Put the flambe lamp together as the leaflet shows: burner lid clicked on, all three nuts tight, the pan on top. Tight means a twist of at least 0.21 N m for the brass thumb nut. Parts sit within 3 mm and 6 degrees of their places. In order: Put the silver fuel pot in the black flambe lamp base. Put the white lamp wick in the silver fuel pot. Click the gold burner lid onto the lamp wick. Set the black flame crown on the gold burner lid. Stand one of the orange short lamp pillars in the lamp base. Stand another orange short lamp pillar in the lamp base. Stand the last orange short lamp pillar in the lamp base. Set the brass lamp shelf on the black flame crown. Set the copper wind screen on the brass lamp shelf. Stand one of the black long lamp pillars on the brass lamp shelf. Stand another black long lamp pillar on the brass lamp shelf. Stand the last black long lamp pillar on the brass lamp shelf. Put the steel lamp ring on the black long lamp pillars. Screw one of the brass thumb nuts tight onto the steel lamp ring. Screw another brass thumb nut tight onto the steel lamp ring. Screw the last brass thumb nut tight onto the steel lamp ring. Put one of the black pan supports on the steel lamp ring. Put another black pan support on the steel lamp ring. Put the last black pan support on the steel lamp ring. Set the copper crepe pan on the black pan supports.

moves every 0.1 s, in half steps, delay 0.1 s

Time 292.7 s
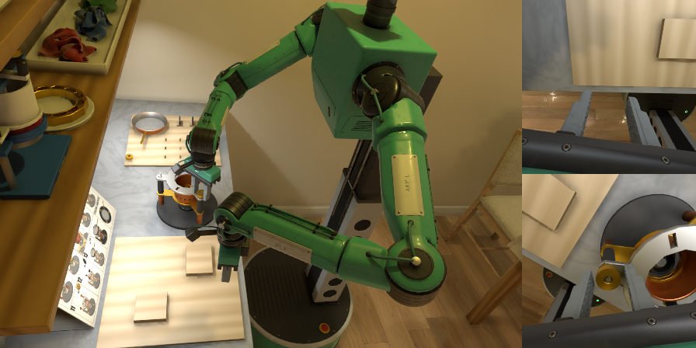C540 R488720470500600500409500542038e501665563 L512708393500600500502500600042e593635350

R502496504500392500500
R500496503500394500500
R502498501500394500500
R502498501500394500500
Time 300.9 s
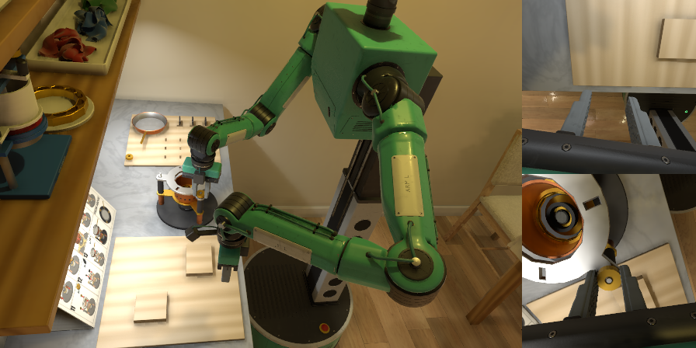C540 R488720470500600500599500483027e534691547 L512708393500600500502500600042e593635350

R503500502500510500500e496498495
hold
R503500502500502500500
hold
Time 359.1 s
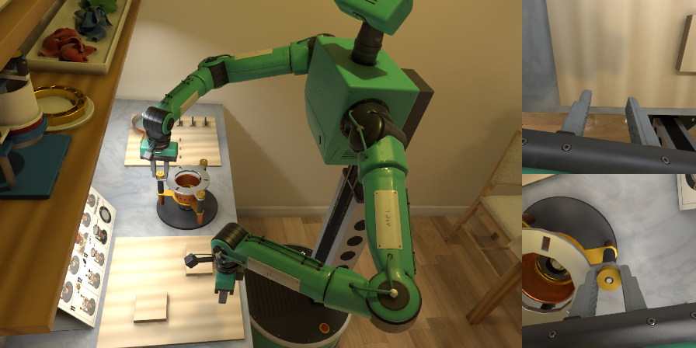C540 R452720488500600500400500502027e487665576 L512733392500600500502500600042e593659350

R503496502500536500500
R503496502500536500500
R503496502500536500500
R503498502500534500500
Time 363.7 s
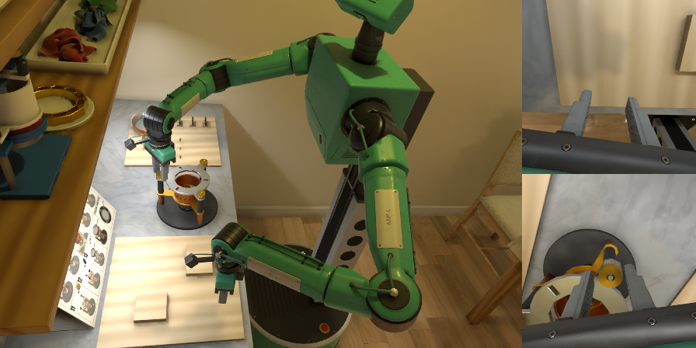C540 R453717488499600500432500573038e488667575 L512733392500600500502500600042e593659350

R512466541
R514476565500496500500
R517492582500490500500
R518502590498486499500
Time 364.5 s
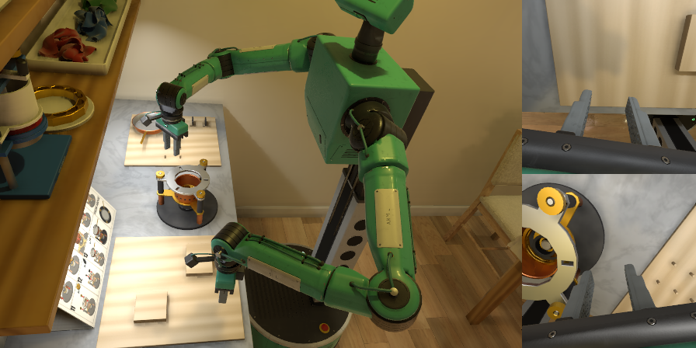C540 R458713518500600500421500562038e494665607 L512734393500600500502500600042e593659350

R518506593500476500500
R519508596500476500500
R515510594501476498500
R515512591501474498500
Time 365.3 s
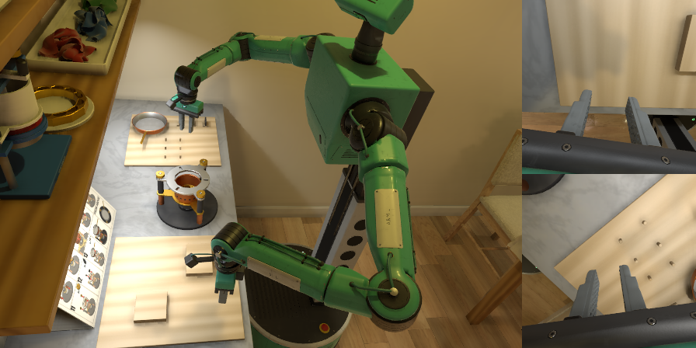C540 R466718560500600499403500525026e515658640 L512733393500600500502500600042e593659350

R518512590500476500500
R518510590500476500500
R519510591500476500500
R521510590500476500500
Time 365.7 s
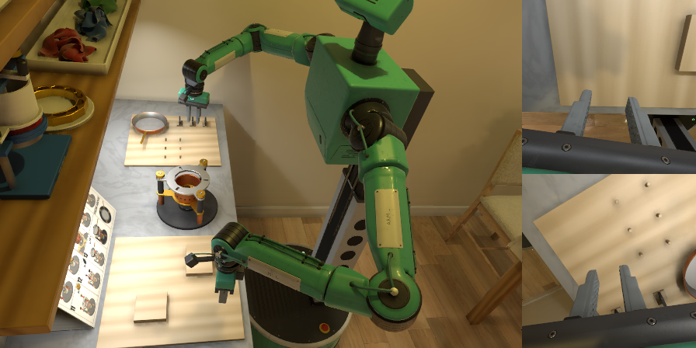C540 R469720578500600499400500509026e529653652 L512733393500600500502500600042e593659350

R521510590500478500500
R519510591502480501500
R519510591502482501500
R522510591500484500500
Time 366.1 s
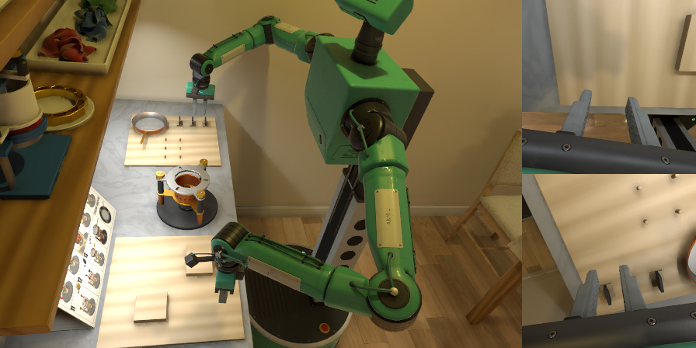C540 R474723600500600500400500491026e542646661 L512733393500600500502500600042e593659350

R520516587500488500500
R518526583501494498500
R514542562501498498500
R509554539
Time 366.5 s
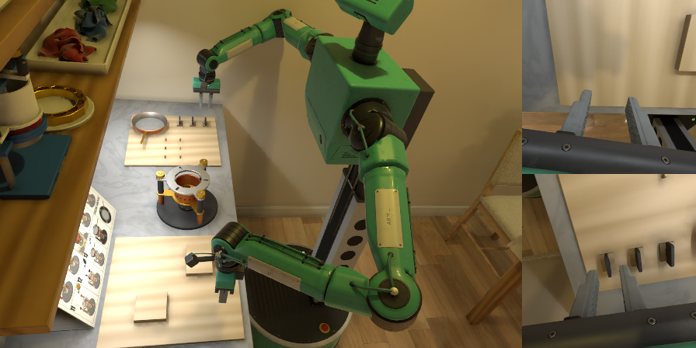C540 R477728616500600499401500485026e550641664 L513733393500600500502500600042e593659350

R504552518
R501542506
R502532501
R503524500
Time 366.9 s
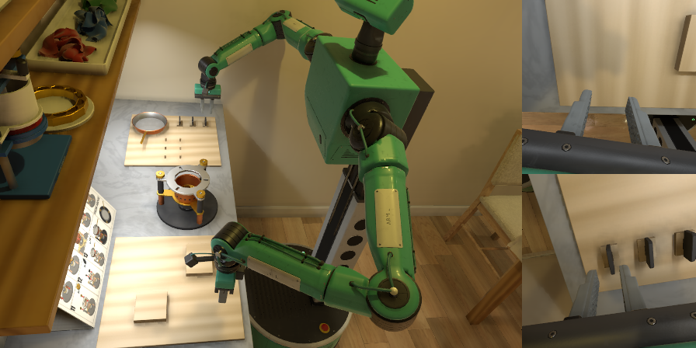C540 R477739620501600500401501485026e549644664 L512733393500600500502500600042e593659350

R501518498
R501514498e491502496
hold
R501500498
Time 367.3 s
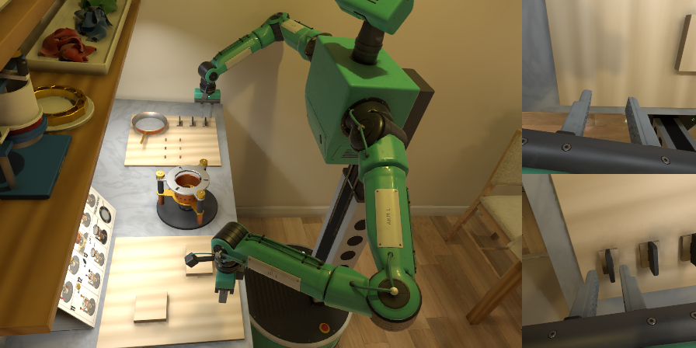C540 R477743620501600500401501485026e548645663 L512733393500600500502500600042e593659350

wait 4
R501498498
hold
hold
hold
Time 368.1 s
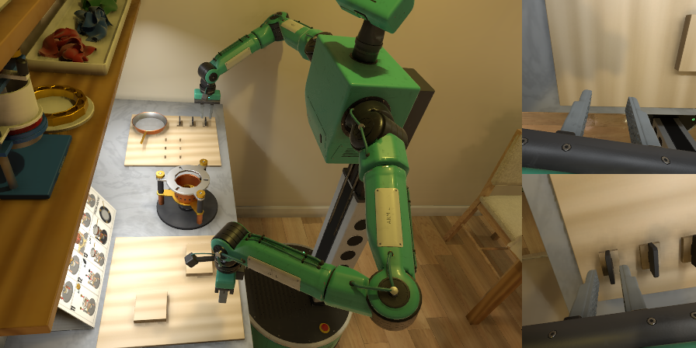C540 R477743619500600500401500485026e548645663 L512733393500600500502500600042e593659350

hold
R500502500499498502500
R498506499
R498510499
R500514500
R502516501
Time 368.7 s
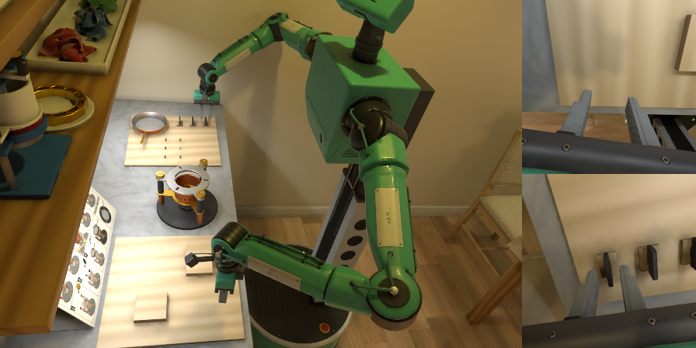C540 R477745619500600499401500484026e547646662 L512733393500600500502500600042e593659350

R502518501
R502518501502498501500
R502514501
R501510498
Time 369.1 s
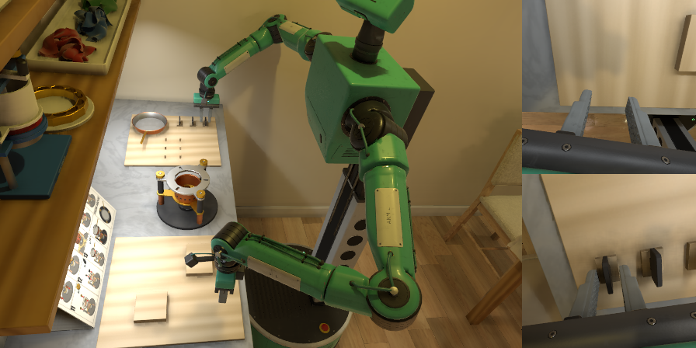C540 R477749620500600500401500483026e546648662 L512733393500600500502500600042e593659350

R501506498
R503504500
hold
hold
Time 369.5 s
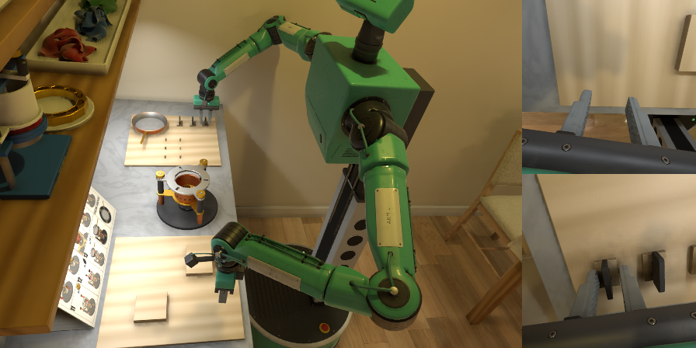C540 R477751619500600500401500483026e546649661 L512733393500600500502500600042e593659350

R502498501500500500474
hold
hold
R501498498
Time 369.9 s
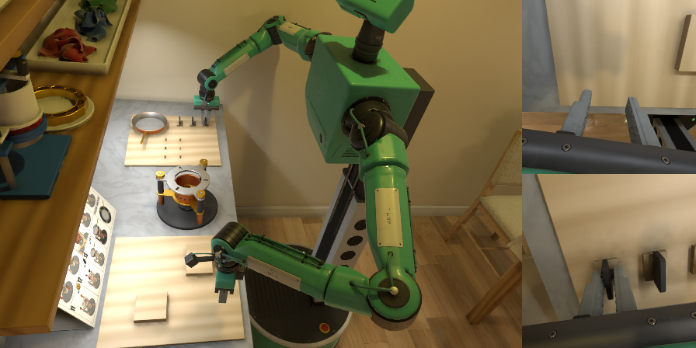C540 R477751620500600500401500483005e546648661 L512733393500600500502500600042e593659350

hold
hold
R500492500
R500486500
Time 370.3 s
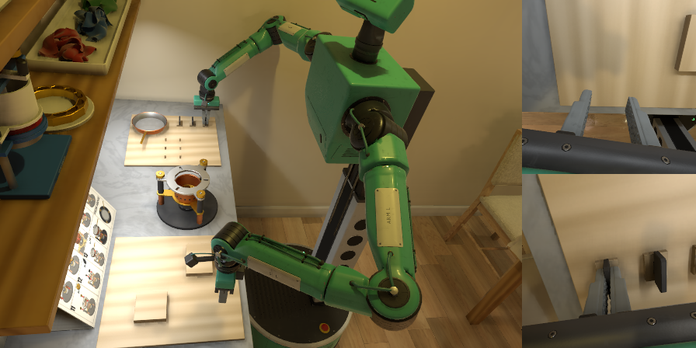C540 R477750619500600500401500483005e546648661 L512733393500600500502500600042e593659350

R500478500
R500470497
R500460497
R501450498
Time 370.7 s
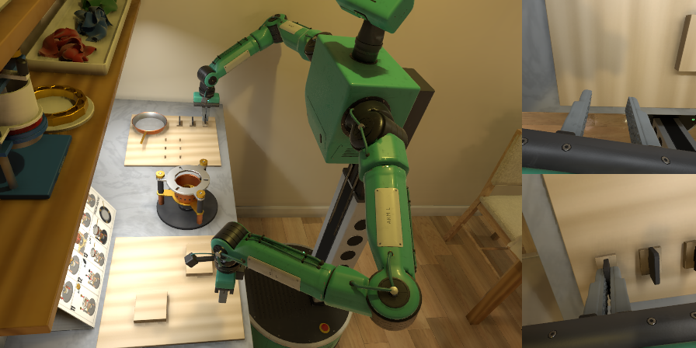C540 R476743619500600500401500483005e547646662 L512733393500600500502500600042e593659350

R503440492
R504436481
R503442460500504500500
R498452439500506500500
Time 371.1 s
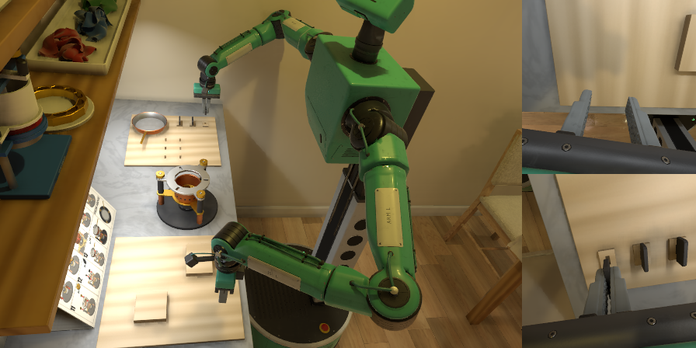C540 R477732615499600500401499484005e549642663 L513733393500600499502501600042e593659350

R496466425500508500500
R495476419500510500500
R496478418500510500500e454520478
R498478419498510499500
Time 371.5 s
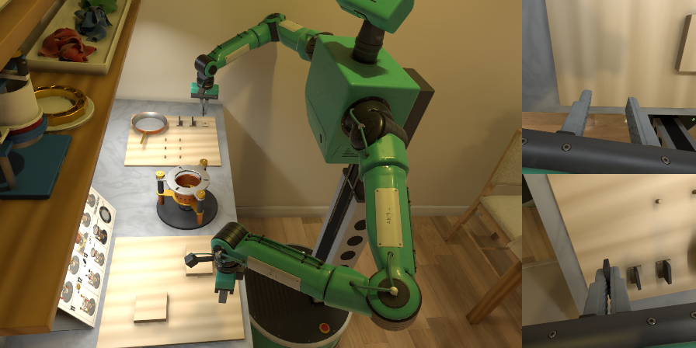C540 R475726598499600500400499491005e541647660 L512733393500600500502500600042e593659350

R498478422498512499500
R499480420500512500500
R498480419500512500500
R498482419500512500500
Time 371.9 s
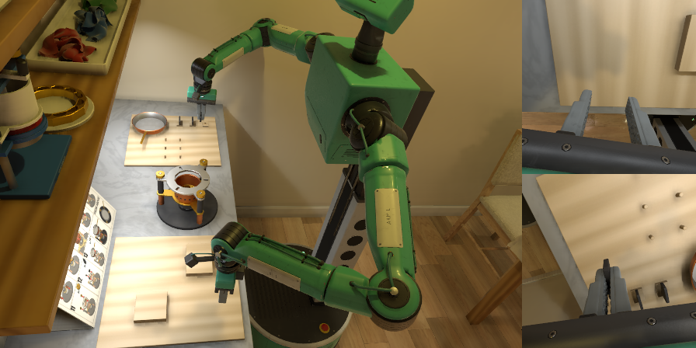C540 R474721580500600500400500500005e530652653 L512733393500600499502501600042e593659350

R498482419499514502500
R498480419499514502500
R498480419500514500500e441518449
R498480419500514500500
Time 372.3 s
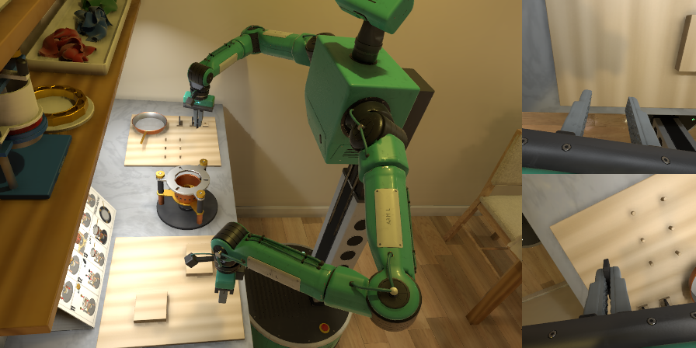C540 R473717562499600500401499511005e518657643 L513733393500600499502500600042e593659350

R498480419500514500500
R496480418500514500500
R496480418500514500500
R498480419499514502500
